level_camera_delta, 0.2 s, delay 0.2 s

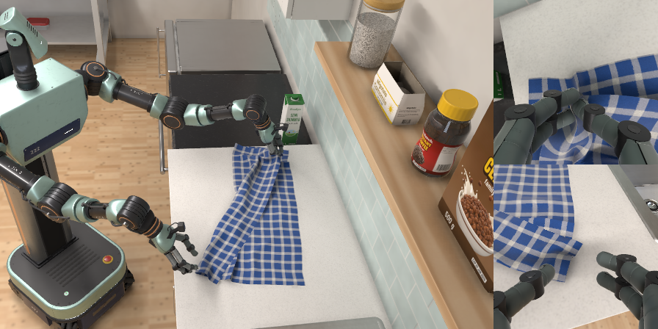R -56 1200 861, 71 70 -13, -6 -13 -99, 42, tips 0 -30 145, 12 29 146, -12 29 146. L 226 1216 1391, 46 88 7, -17 17 -97, 0, tips 0 5 145, 12 -5 147, -12 -7 145. Camera 2194, 6 68 73, 100 -9 0

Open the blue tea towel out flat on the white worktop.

R500500500500500500499t500500500i500500500m500500500 L500497500500500500501t500470479i500526485m500521489
